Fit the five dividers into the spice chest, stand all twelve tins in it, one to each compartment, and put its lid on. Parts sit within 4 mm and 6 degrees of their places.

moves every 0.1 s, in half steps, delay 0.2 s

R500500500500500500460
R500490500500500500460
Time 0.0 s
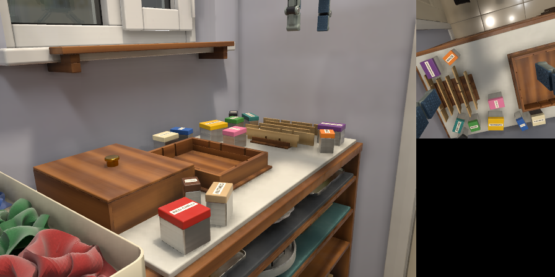C516 R552496441500600500436500423138e610411376

R500476502500500500460
R506466529500500500460
R512466569500500500460
R517478601500500500460
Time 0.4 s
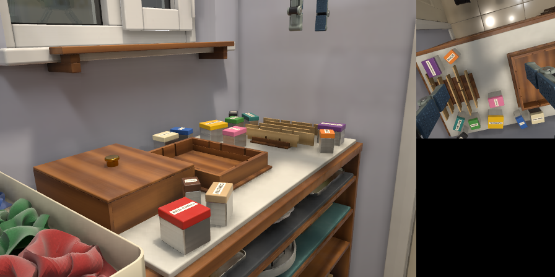C516 R553492444500600500436500423102e610411377

R520488618500500500460
R523494626500500500460
R524498630500500500460
R521508624502500500473
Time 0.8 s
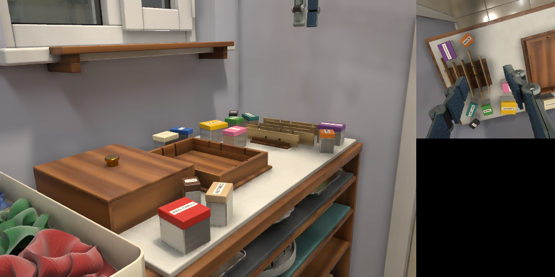C516 R557488468500600499436499423044e603416393

R521518624
R519544614
R517576599
R511600575
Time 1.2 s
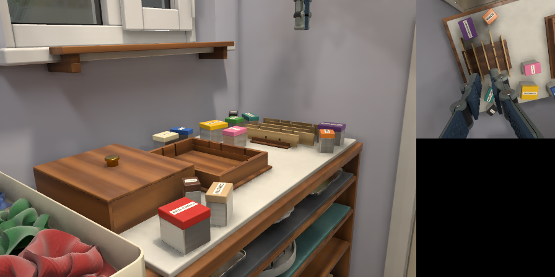C516 R562493494500600499436499423017e597429414

R508614555
R506620540
R504624528
R501626520
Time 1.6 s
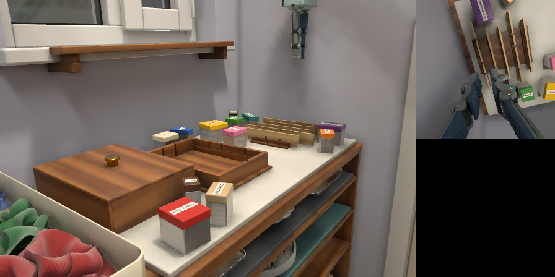C516 R565517507500600499436499423017e596439425

R500624512
R501612506
R501594504
R498566502
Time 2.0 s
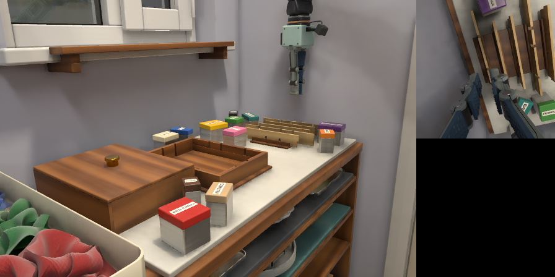C516 R565543510500600499436500423017e594447431

R498542500
R500520498
hold
R500500500
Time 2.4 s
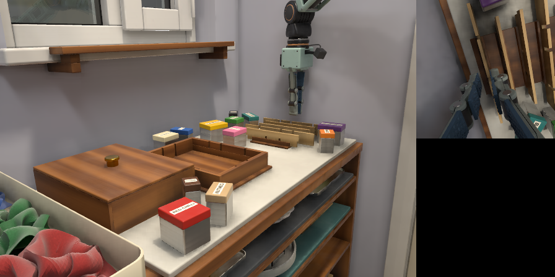C516 R565553511500600500436500423017e593450433

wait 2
R498508498
R496522499
R496532499
R498534500
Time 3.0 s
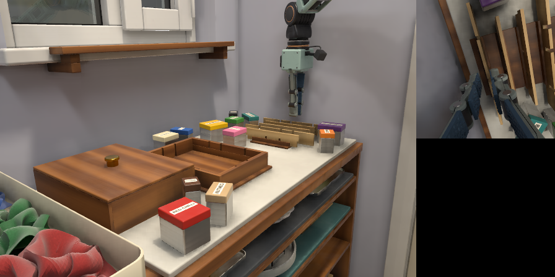C516 R565555510500600500436500423017e593451434

R500526500
R500520500
R500512500
R500506500
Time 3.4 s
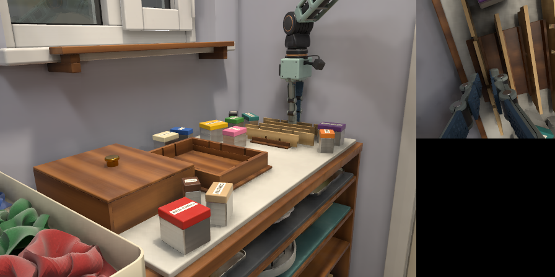C516 R565561510500600500436500423017e592453435

hold
R500502500500502502483
R500500500
R500498500500500500500
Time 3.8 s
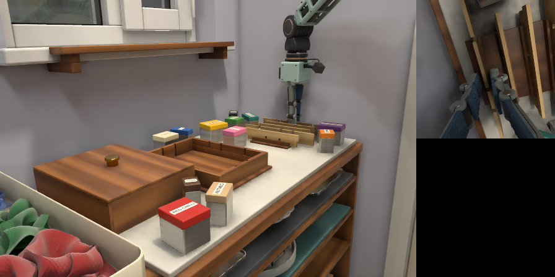C516 R565562510500600500436500423017e592454435

hold
hold
hold
R500486500
